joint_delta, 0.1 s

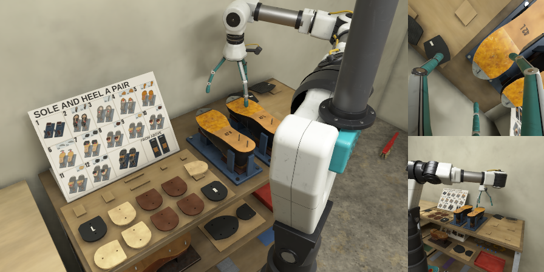R joints 56 83 -50 98 -96 95 106, 440 -486 156, 0 -4 -100, 5 100 -4, 175, tips 0 -96 200, 83 48 199, -83 48 200. Torso joints 363. Base. Camera -67 510 823, 42 -66 -62, -84 -54 0

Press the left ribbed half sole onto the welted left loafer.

R514512515471512519501500t500500500i500500500m500500499 B500500500
